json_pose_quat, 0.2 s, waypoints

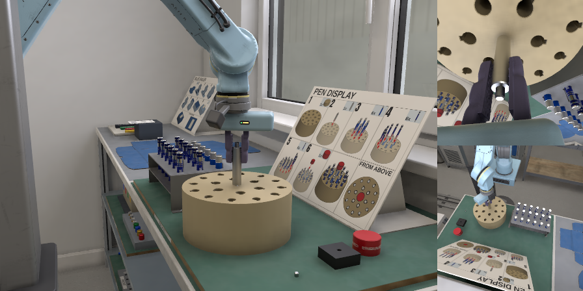R 100 -470 167, 0 0 -100, 49 87 0, 17. Camera -627 -163 350, 92 -35 -20, -36 -93 0
{"arm": {"position": [0.100, -0.470, 0.167], "rotation": [0.001, 0.252, 0.968, 0.000], "gripper": 0.017}}

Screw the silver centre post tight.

{"arm": {"position": [0.101, -0.471, 0.167], "rotation": [0.001, 0.336, 0.942, 0.000], "gripper": 0.015}}
